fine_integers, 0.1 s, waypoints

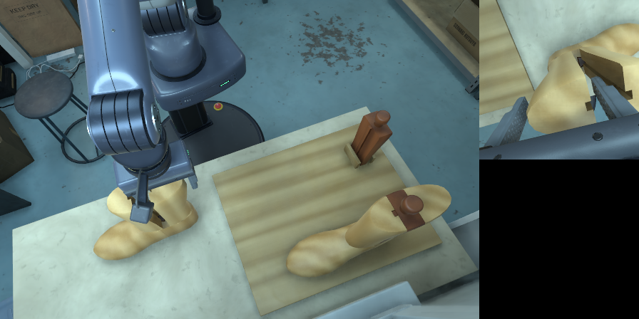R 478 -167 192, -1 -5 -100, -16 -99 5, 82. Base. Camera 726 -116 708, -41 16 -90, 48 87 -7
47773,-16696,19228,30860,-2414,-100,8198,0,0,0

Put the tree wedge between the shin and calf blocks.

47785,-16699,20478,30880,-2401,-62,8478,42,11,1
